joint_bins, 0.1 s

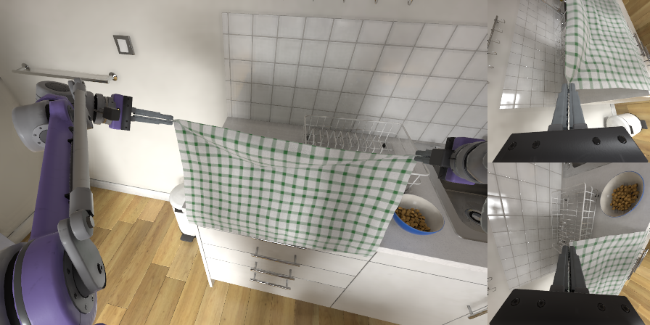R joints 21 -10 84 31 41 -127, 526 -296 339, 79 4 -62, -62 0 -79, 2. L joints 40 13 88 65 86 25, 525 342 346, 60 -64 -47, -61 0 -79, 2. Torso joints 332. Camera 37 18 707, 71 16 -69, 22 -98 0

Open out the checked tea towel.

127 131 132 127 127 129 1 126 131 131 128 127 129 0 128
